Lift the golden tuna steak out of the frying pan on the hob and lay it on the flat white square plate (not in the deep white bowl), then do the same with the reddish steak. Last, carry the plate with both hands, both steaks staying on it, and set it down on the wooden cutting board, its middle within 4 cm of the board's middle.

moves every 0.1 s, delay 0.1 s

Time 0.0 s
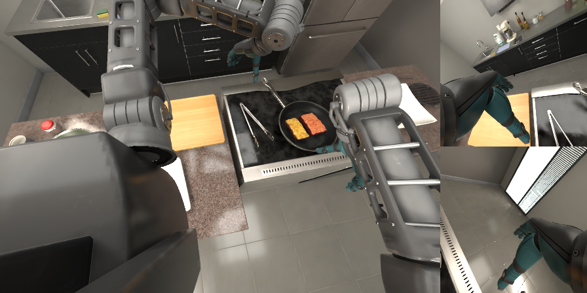C568 R584602279500600502563501422096t515488623i521606624m504606625r487607622e554553209 L522600368501600499560499420096t515512623i521394624m504394625r487393622e450545369 E579568

hold
B500500502
B500498507
B500496515
B500495524
B500493532
B500491540
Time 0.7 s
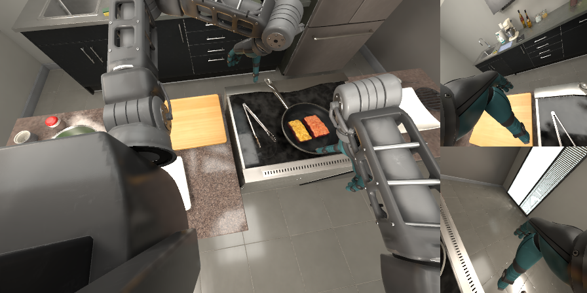C568 R584602279500600501563501422096t515488623i521606624m504606625r487607622e554553209 L522600368501600499560499420096t515512623i521394624m504394625r487393622e449545369 E579568

B499489547
B498487553
B498485560
B498484566
B496482571
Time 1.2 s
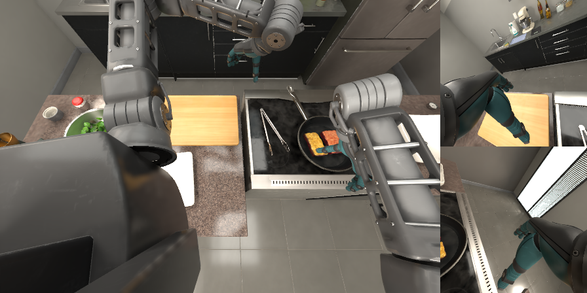C568 R584602279500600501563501422096t515488623i521606624m504606625r487607622e554553209 L522600368501600499560499420096t515512623i521394624m504394625r487393622e450545369 E579568

B494481575
B493479580
B492479583
B490478586
B489478588
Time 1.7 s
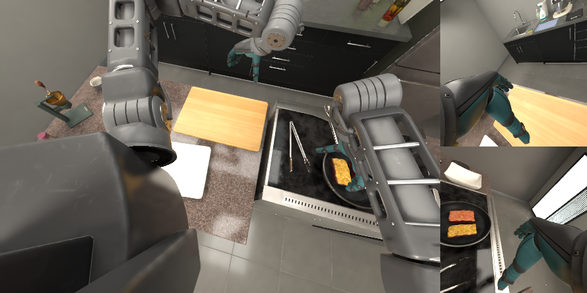C568 R584602279500600501563501422096t515488623i521606624m504606625r487607622e554553209 L522600368502600499560498420096t515512623i521394624m504394625r487393622e449545369 E579568

B487478589
B485480589
B484481589
B483481588
B483483586
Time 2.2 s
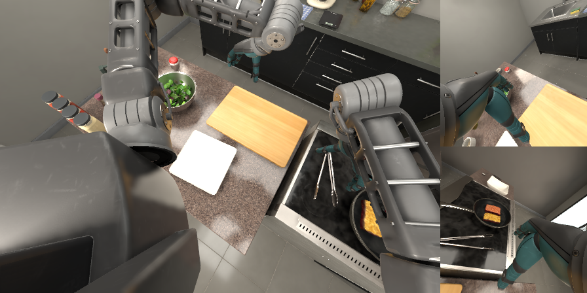C568 R584602279500600501563501422096t515488623i521606624m504606625r487607622e554553209 L522600368502600499560498420096t515512623i521394624m504394625r487393622e449545369 E579568

B482485583
B482487580
B483489576
B484490571
B485492566
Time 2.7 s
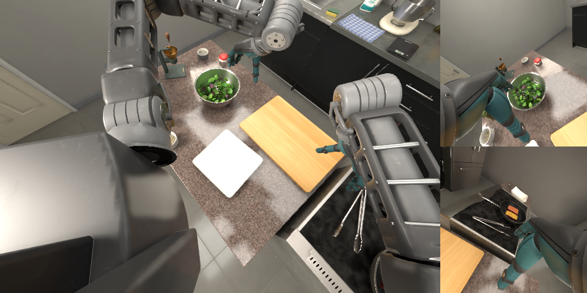C568 R584602279500600501563501422096t515488623i521606624m504606625r487607622e554553209 L522600368502600499560498420096t515512623i521394624m504394625r487393622e449545369 E579568

B486494560
B488496554
B489496547
B491497540
B493498532
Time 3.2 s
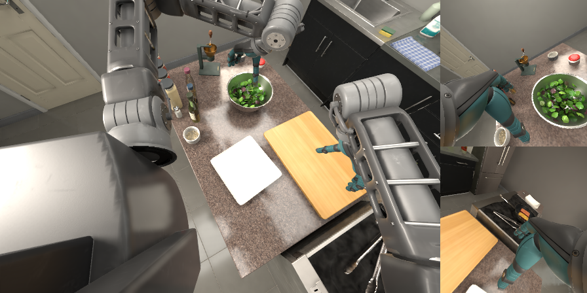C568 R584602279500600501563501422096t515488623i521606624m504606625r487607622e554553209 L522600368502600499560498420096t515512623i521394624m504394625r487393622e449545369 E579568

B495499524
B496499516
B498500508
hold
hold
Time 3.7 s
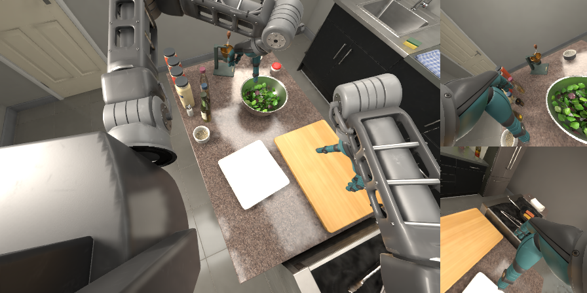C568 R584602279500600501563501422096t515488623i521606624m504606625r487607622e554553209 L522600368501600499560499420096t515512623i521394624m504394625r487393622e450545369 E579568

hold
hold
hold
hold
hold
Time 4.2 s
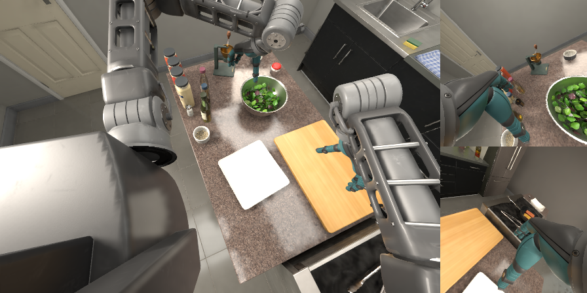C568 R584602279500600502563501422096t515488623i521606624m504606625r487607622e554553209 L522600368501600499560499420096t515512623i521394624m504394625r487393622e450545369 E579568

E491499
E470496
E439493
E406489
E376486
E354483
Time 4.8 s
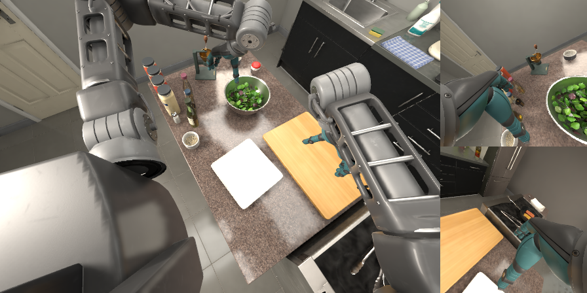C566 R575603294500600502577501436096t515488623i521606624m504606625r487607622e559553219 L497601370501600500574499433096t515512623i521394624m504394625r487393622e425545357 E568567

E340481
E337481
E343482
E360484
E385486
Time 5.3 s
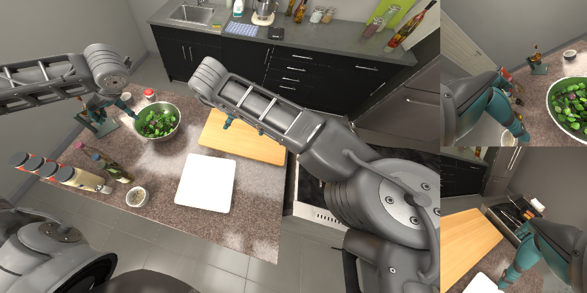C561 R512604328499600501600501510096t515488623i521606624m504606625r487607622e553554264 L403602325501600501600499505096t515512623i521394624m504394625r487393622e362547265 E523561

E418490
E452494
hold
hold
hold
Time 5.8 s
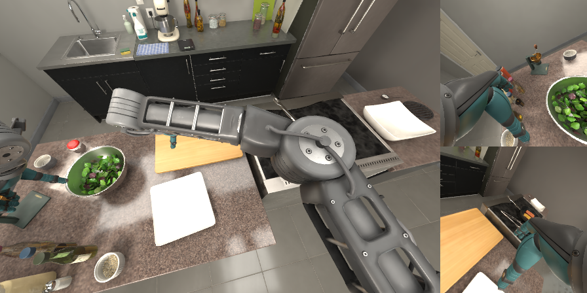C558 R472605323499600500586501550096t515488623i521606624m504606625r487607622e537555282 L374603275501600501589499546096t515512623i521394624m504394625r487393622e362547204 E498558

hold
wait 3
R499502499499500501500
R496505498498501504500
R493510496497502508500
R489513494495503512500
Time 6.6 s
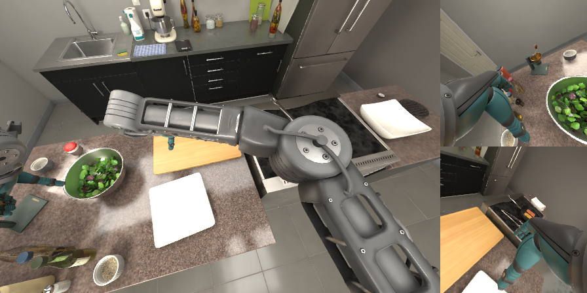C558 R470606322496600499586504551096t515488623i521606624m504606625r487607622e536556283 L374603274501600501588499547096t515512623i521394624m504394625r487393622e362547203 E497558

R486517491492505515500
R481519488490507519500
R478520485488509522500
R476517484486512525500e514523506
R473514482483515528500e517524506
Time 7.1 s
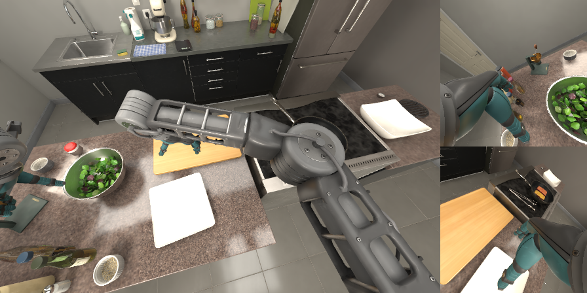C558 R461614316468594487585535539096t515488623i521606624m504606625r487607622e541564285 L374603274501600501588499547096t515512623i521394624m504394625r487393622e362547203 E497558

R472509483480519530500
R472504484476523531500
R474494488473526531500
R477488494469530531500
R484481502465533531500
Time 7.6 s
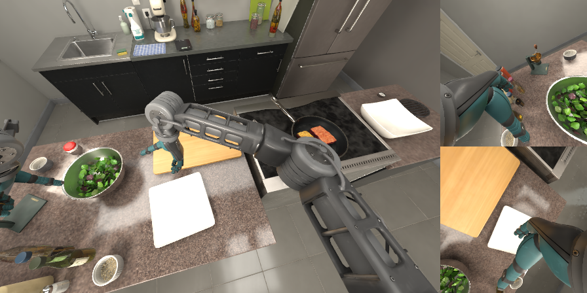C558 R446614308421557478560579489096t515488623i521606624m504606625r487607622e550579287 L374602274501600501588499547096t515512623i521394624m504394625r487393622e362547202 E497558

R493475513461535531500
R504472525457537530500
R517473536453538529500e533545481
R531476546450537529500e535544476
R547482555448537529500
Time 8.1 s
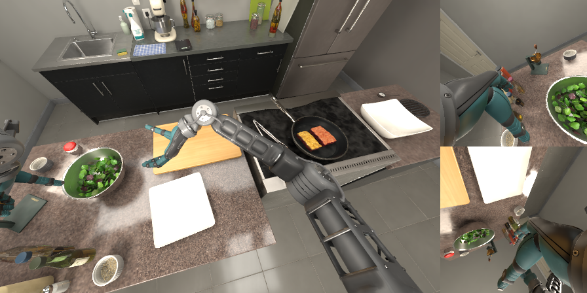C558 R443601318402505517489557419096t515488623i521606624m504606625r487607622e565602282 L374602274501600501588499547096t515512623i521394624m504394625r487393622e362547202 E497558

R563491562446536529500
R578500564445534530500
R590510562446533531500
R602521557448532532500
R611530550450531534500e532530453
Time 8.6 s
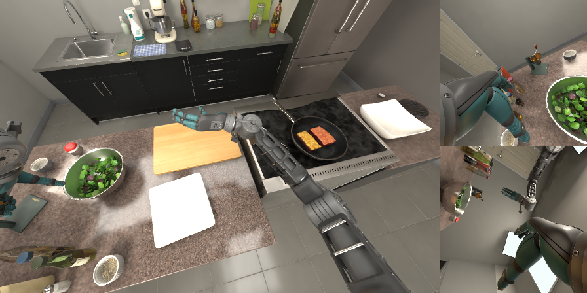C558 R477598350429506571434457438096t515488623i521606624m504606625r487607622e583622266 L374603274501600501588499547096t515512623i521394624m504394625r487393622e362547202 E497558

R617537540453530535500e529526451
R619541528457529535500e529520452
R620542517461528535500e530514453
R618543507465528534500
R613541497469528533500
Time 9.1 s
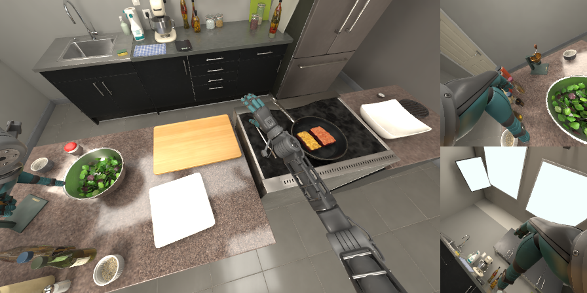C558 R537617370457538582470408526096t515488623i521606624m504606625r487607622e600633243 L374603274501600501588498547096t515512623i521394624m504394625r487393622e362548202 E497558

R606538489473527532500e524500458
R598533482477527530500
R590528478480526527500
R580524474483524525500e521492468
R571520473486522522500e520489472
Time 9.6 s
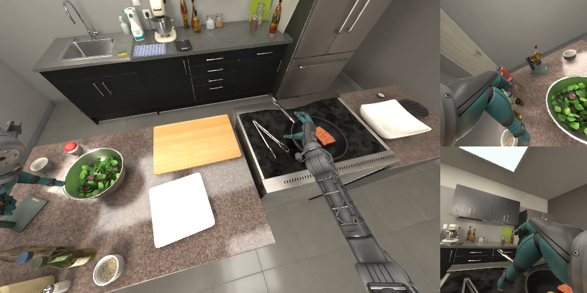C558 R589636364468555577538433564096t515488623i521606624m504606625r487607622e613633223 L374603274501600501588499547096t515512623i521394624m504394625r487393622e362548203 E497558

R562515474489521519500e517489475
R552511475491519517500e513489479
R544509477493516515500e512490482
R536507480494514512500e510491485
R529505483495512509500e508492489
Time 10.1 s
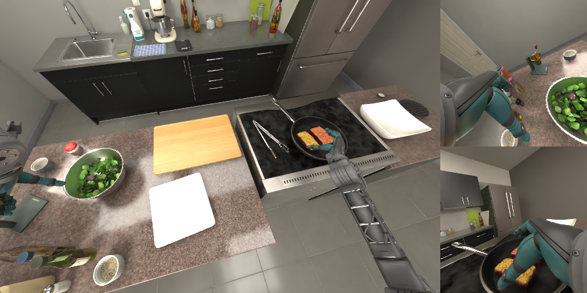C558 R620643351474560576576464554096t515488623i521606624m504606625r487607622e622627211 L374603274501600501588499547096t515512623i521394624m504394625r487393622e362547203 E497558

R521503487496509507500e506493492
R515502490497506505500e505495494
R509501494499504503500e503497496
Re501499499
hold
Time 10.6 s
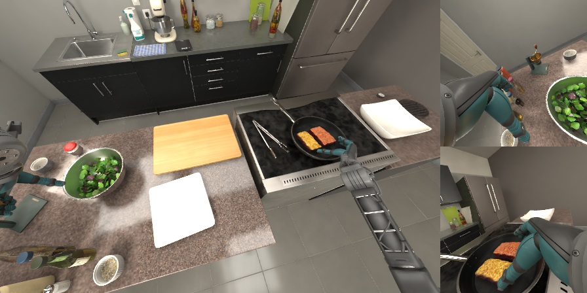C558 R631645345478561576587477544096t515488623i521606624m504606625r487607622e625624206 L374603274501600501588499547096t515512623i521394624m504394625r487393622e362547203 E497558

hold
hold
R497504506t500502500i500499500m500499500r500498500
R494510514t500507502i500496501m500498500r500494500
R490518525499501500500t500506501i500494501m500495500r500495500
R487523532t500508501i500492501m500489500r500491500
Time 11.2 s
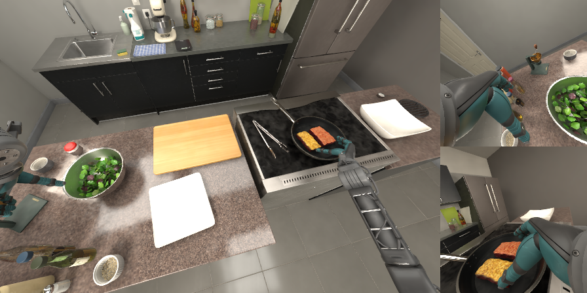C558 R630647347478561576587477543096t515490624i521604625m504605625r488604622e624625209 L374603274501600501588499547096t515512623i521394624m504394625r487393622e362547203 E497558

R484526536500501500500t500505500m500489500r500495500
R484526535t500504500i500495500m500495500r500495500e474515535
R488524526t500504500i500496500m500495500r500495500
R494521517t500504500i500496500m500497500
R497520508i500499500m500498500
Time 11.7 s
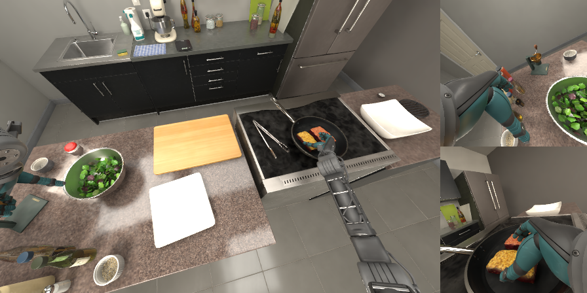C558 R623659363479561576588477542080t515499625i521594626m504594625r488595622e612633225 L374603274501600501588499547096t515512623i521394624m504394625r487393622e362547203 E497558

R497518503t500508500i500497500m500498500
R499512501t500502500i500499500m500499500
R500509500t500506500i500496500m500497500
Rt500497500i500501500m500501500
R500502500i500501500m500501500
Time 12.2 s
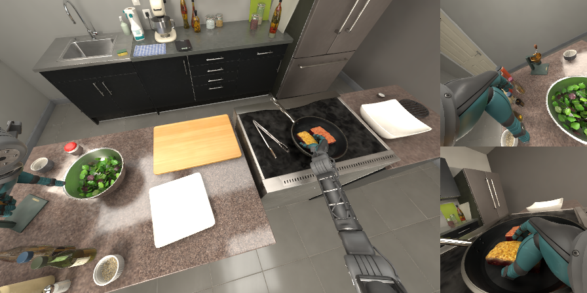C558 R622667366479561576588477542070t515506625i521590626m504591625r488592622e607636228 L374603274501600501588499547096t515512623i521394624m504394625r487393622e362547203 E497558

Rt499495500
Rt499510500i500489500m500488500r500488500
Rt499510500i500489500
Ri500490500m500488500r500488500
Rt500509500i500489500m500488500r500488500
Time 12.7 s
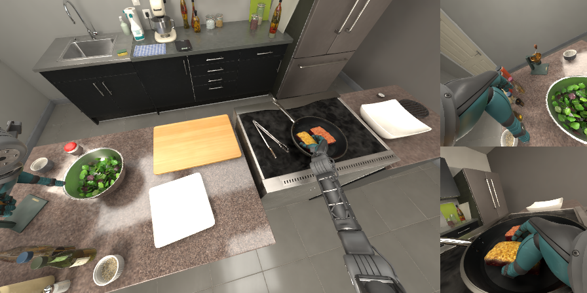C558 R622667366479561576588477542059t515510625i521584626m504584626r488583622e606636228 L374603274501600501588499547096t515512623i521394624m504394625r487393622e362547203 E497558

R499499500t500497500i500489500m500487500r500488500
R499494500m500499499r500496500
R499486499t500506499i500499499m500499499r500498499
R499475500t500515499i500499499m500500499e513492498
R498466499t500517499i500499499m500497499e516490497
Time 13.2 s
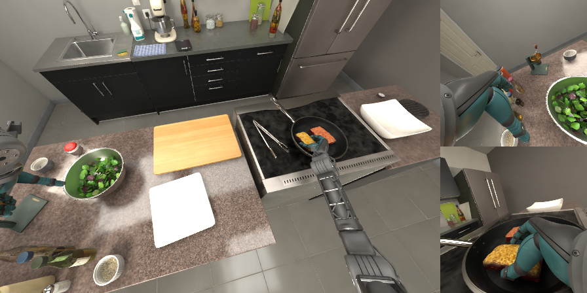C558 R622665366479562576588478542056t515504625i521574626m504578625r488575622e607635228 L374603274501600501588499547096t515512623i521394624m504394625r487393622e362547203 E497558

R493461496t500515499i500496499m500495499r500496500e515491495
R489465493t500514499i500496499m500493499r500494500e511493494
R489473494t500513499i500496500r500493500e507495496
R493484496t500513499m500493499r501497499e504497498
Ri500498500m500493499r501497499e502499499
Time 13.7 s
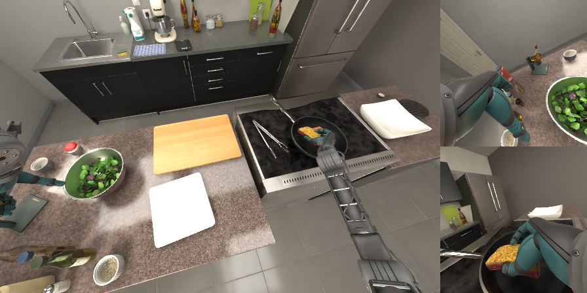C558 R618649363480562576588478542047t516512624i521570624m504578626r487575622e613632226 L374603274501600501588499547096t515512623i521394624m504394625r487393622e362547203 E497558

Rt500514499i500498500m500492499
Rr500498499
Ri500498500
Rt500514498m501491498
Ri500498500r501498500
R499499500
R493499499500499500500t499514498m500490498r501498500
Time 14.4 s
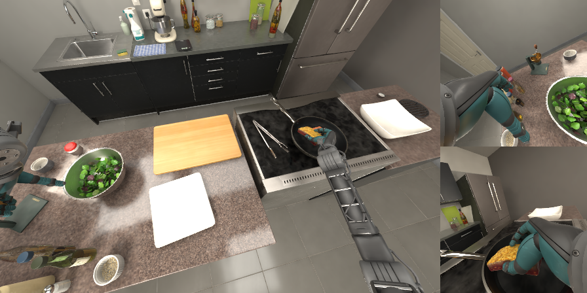C558 R617647363479562576588478542042t516515625i521566624m504577626r487577622e614631225 L374603274501600501588499547096t515512623i521394624m504394625r487393622e362547203 E497558

R485500498500497500500
R473501495500494500500i500499499
R462502493500491501500e500502493
R452503492500489501500m501490498e500502493
R448503491500488501500e498503494
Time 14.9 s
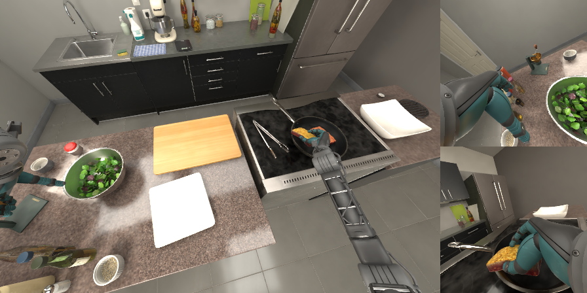C558 R607647361474561574585478549040t516515625i521564624m503577626r487577622e613632223 L374603274501600501588499547096t515512623i521394624m504394625r487393622e362547203 E497558

R447502490500488500500e497503495
R447503488500487500500e497503495
R447503487500487501500e498503495
R447503485501487501500e498503496
R448502485501487501500e498502497
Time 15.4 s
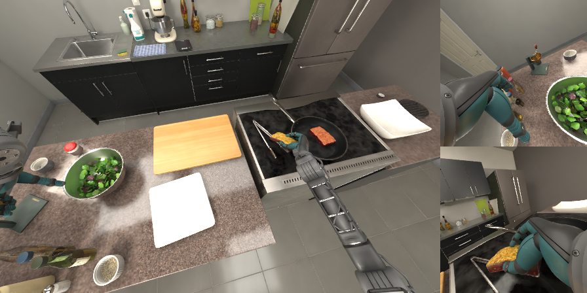C558 R579649355458561567572478566040t516515624i521564624m504576627r487577622e612634221 L374603274501600501588499547096t515512623i521394624m504394625r487393622e362547203 E497558

R448503484500487501500e498502498
R449502482500487501500e497502499
R449502481500487501500e497502499
R449503479500486500500e497502499
R449503478500486500500e497502500
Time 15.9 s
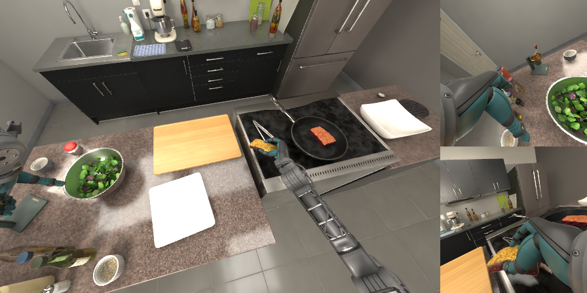C558 R552651346443560556556478580040t516515624i521564624m504576627r487577622e610636220 L374603274501600501588499547096t515512623i521394624m504394625r487393622e362547203 E497558

R450503476500486501500e497502501
R451503475500487501500e497502502
R451503474500487501500e496502502
R451503473501486501500e495502503
R453503472501486501500e495502503
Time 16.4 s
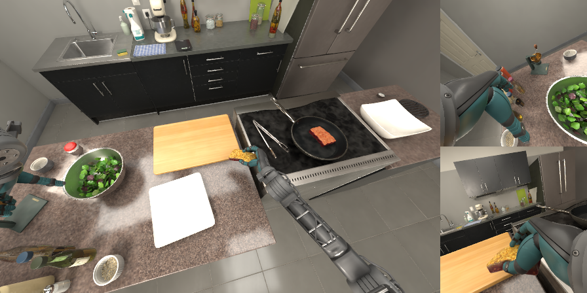C558 R526653332432560541536479591040t516515624i521564624m504576627r487577622e608637220 L374603274501600501588499547096t515512623i521394624m504394625r487393622e362547203 E497558

R454503470500487501500e495503503
R454504469500487501500
R455506468500486500500
R456509467500486500500
R458511466500487501500
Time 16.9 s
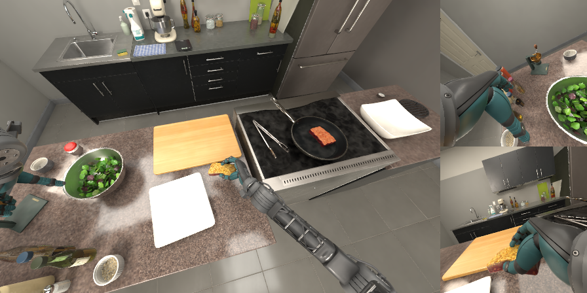C558 R502655316423559524514478597040t516515624i521564624m504576627r487577622e604639221 L374603274501600501588499547096t515512623i521394624m504394625r487393622e362547203 E497558

R458514464500487501500
R459515464500487500500e490504504
R460515464500487500500e490504505
R461514463500487501500e488504504
R462515460500487501500e488505503
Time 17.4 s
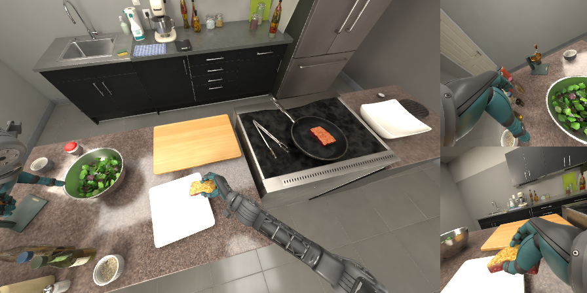C558 R481662297419559506492478597040t516515624i521564624m504576627r487577622e598642222 L374603274501600501588499547096t515512623i521394624m504394625r487393622e362547203 E497558

R463513459500488501500e487505504
R464514460500488500500
R466514462500488500500
R473515469500490500500
R480515477500493501500
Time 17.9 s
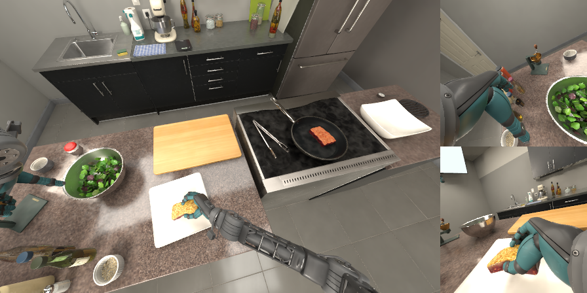C558 R462670276419558489471478593040t516515624i521564624m504576627r487577622e591644223 L374603274501600501588499547096t515512623i521394624m504394625r487393622e362547203 E497558

R489516487
R495516495500498500500
R499515499
R500514501
R500511500
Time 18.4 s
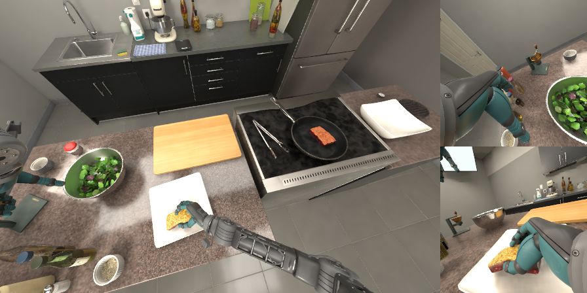C558 R456678270420558483465478591040t516515624i521564624m504576627r487577622e587646223 L374603274501600501588499547096t515512623i521394624m504394625r487393622e362547203 E497558

R500507500
Rt499510499i500504501m500494498r500499500
Rt499503500i500510502m500500499r500502500
Rt499499500i500514502m500503499r500503500
Rt499499500i500511501m500503499
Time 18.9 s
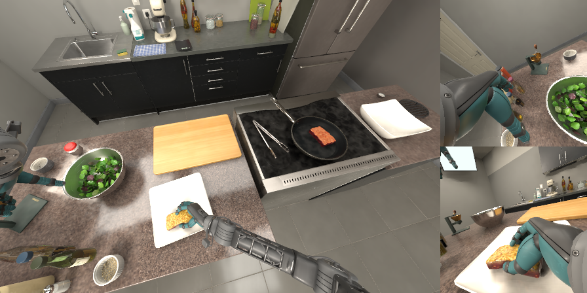C558 R456681270420557483465478591044t516514625i521569625m504578626r487578622e586646222 L374603274501600501588499547096t515512623i521394624m504394625r487393622e362547203 E497558

Rr501501499
Rm500500499r501501499
hold
Rt500496500i500507500m501505499r500506500
Rt500490499i500512499m501512499r500513500
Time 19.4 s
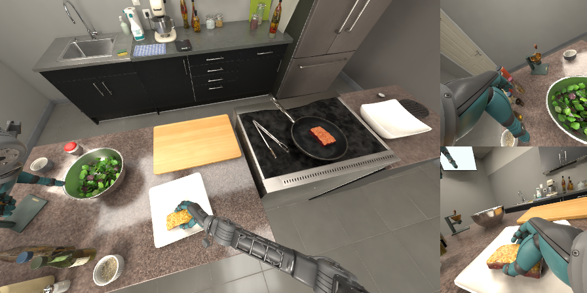C558 R456681269420558483465478591055t515511625i521580626m504582625r488582621e586646222 L374603274501600501588499547096t515512623i521394624m504394625r487393622e362547203 E497558

Rt501489499i500510500m501513499
Rt500494500m500506501r500505500
Rt500499500m500500501r500499500
hold
hold
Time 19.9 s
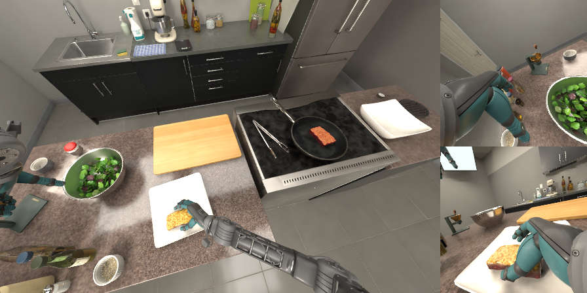C558 R456681270420558483465478591075t515502624i521591626m504592625r488592621e586646222 L374603274501600501588499547096t515512623i521394624m504394625r487393622e362547203 E497558

hold
R500495500
R501489500
R503481502500501500500
R506476506500502500500
R514475514500504500500
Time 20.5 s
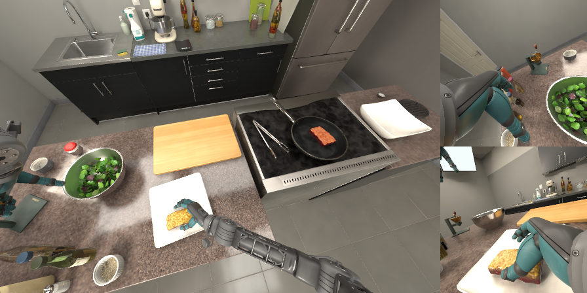C558 R457676270420558484466478591074t515502624i521591626m504592625r488592621e587646223 L374603274501600501588499547096t515512623i521394624m504394625r487393622e362547203 E497558

R523478522500506500500
R533483530500508500500e522491504
R538486535500509500500e523489503
R541488538500510499500e522489501
R541489537500510500500e520490499
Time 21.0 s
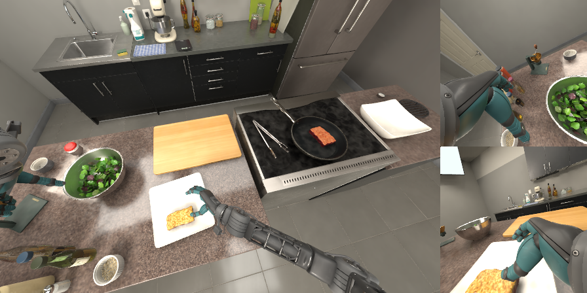C558 R473666286419558496479478595074t515502624i521591626m504592625r488592621e598641224 L374603274501600501588499547096t515512623i521394624m504394625r487393622e362547202 E497558

R542489537500511500500
R543488536500511500500
R544488534500511499500
R545488533500511499500
R546488533500511500500
